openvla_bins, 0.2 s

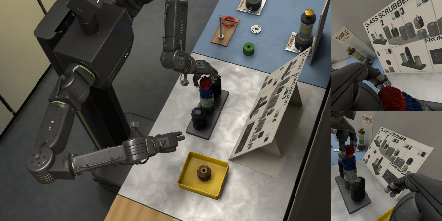R 8 95 1510, 5 3 100, 98 -19 -4, 74, tips 12 -4 105, 20 82 106, 5 83 106, -8 34 55, -18 33 50. L 146 -105 1622, 14 52 84, -94 34 -6, 47, tips 13 -9 105, 20 -69 106, 5 -69 106, -8 -34 56, -18 -33 50. Base. Camera 1555, -13 -52 -84

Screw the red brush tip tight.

128 128 128 128 128 128 234 128 128 128 128 128 128 128 128 128 128 128 128 128 128 128 128 128 128 128 128 128 111 128 126 128 128 131 128 128 132 128 128 128 128 128 128 128 128 128 128
